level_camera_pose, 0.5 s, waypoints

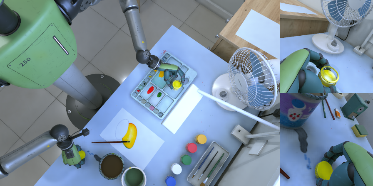R -303 1052 -60, 0 100 0, 23 0 -97, 36, tips 16 21 124, 24 71 125, 6 72 125, -10 43 56, -22 42 51. L 175 989 285, 35 55 -76, -92 7 -38, 37, tips 15 -20 124, 23 -71 125, 6 -74 125, -10 -43 56, -22 -42 51. Camera 1066, -1 97 24, 100 1 0
R424763235500600500523500403036t500500500i500500500m500500500r500500500l500500500 L544747321535555424408507462037t500500500i500500500m500500500r500500500l500500500

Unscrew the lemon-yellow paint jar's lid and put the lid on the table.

R424763235499600500523500403038t500499500i500501500m500501500r500499500 L544748321534554423407508464023t503466489i498516495m500518494r500501500l501501501
